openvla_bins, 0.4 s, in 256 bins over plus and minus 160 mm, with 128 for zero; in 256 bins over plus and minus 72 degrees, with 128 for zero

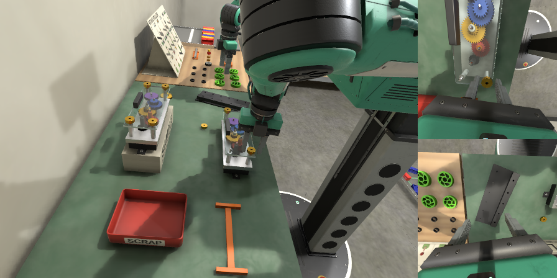R 68 -316 1053, -11 78 61, 19 62 -76, 80. L 128 28 715, -11 78 62, 99 15 -2, 36. Base. Camera 552, 10 -78 -62

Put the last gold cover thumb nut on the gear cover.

128 128 128 128 128 128 185 128 125 125 128 126 126 84 128 128 128
